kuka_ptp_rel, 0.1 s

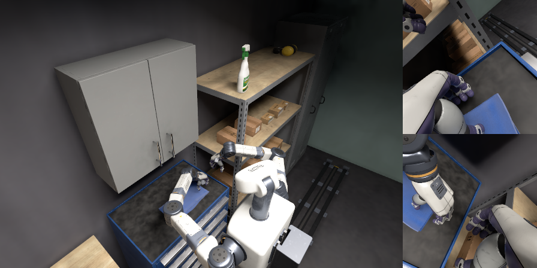R joints 64 65 -49 123 64 -93 49, 491 -294 183, -12 -4 -99, 99 -4 -12, 50, tips 15 14 124, 21 79 125, 4 79 125, -13 80 122, -28 82 109. L joints 80 -6 -94 55 105 -51 -37, 550 -207 43, 0 0 -100, 0 100 0, 50, tips 15 -14 125, 21 -79 126, 4 -79 125, -12 -79 122, -27 -82 109. Torso joints 799. Base. Camera -165 576 1252, 55 -60 -59, -75 -66 -2

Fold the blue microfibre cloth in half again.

R: PTP_REL {A1 0.00, A2 0.02, A3 0.01, A4 0.05, A5 0.01, A6 -0.01, A7 0.03}
R: GRIP(50.6)
L: PTP_REL {A1 -0.61, A2 -0.32, A3 -0.08, A4 -0.49, A5 -0.30, A6 0.31, A7 -0.28}
L: GRIP(50.4)
